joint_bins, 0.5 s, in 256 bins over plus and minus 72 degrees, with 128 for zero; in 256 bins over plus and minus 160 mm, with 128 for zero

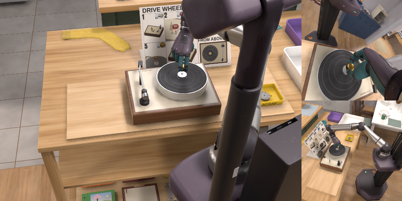R joints 47 76 73 50 -39 110 -126, 559 -169 182, 0 1 -100, -66 75 0, 19, tips 15 30 124, 24 63 125, 6 65 125, -10 43 56, -22 41 51. Torso joints 710. Base. Camera -392 533 1112, 63 -36 -69, -50 -87 0

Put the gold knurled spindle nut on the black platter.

126 130 126 126 126 128 124 10 128 128 128 128 128 128 128 128 128 128 128 128 128 128 128 128 128 128 128
